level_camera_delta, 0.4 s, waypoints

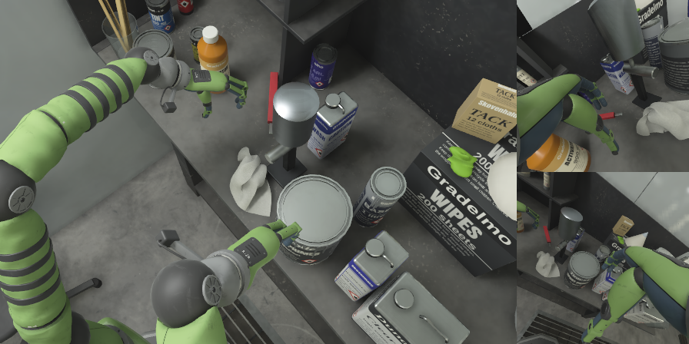R -7 759 155, 0 100 0, 77 0 64, 118, tips 15 -28 141, 23 110 144, 6 110 144. L -86 993 589, 21 98 2, -94 20 -26, 72, tips 14 6 145, 23 -81 144, 6 -82 144. Camera 1182, 0 92 39, 100 0 0

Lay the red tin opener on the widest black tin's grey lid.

R499500499 L572552562522532528480t500488501i500509500m500509500
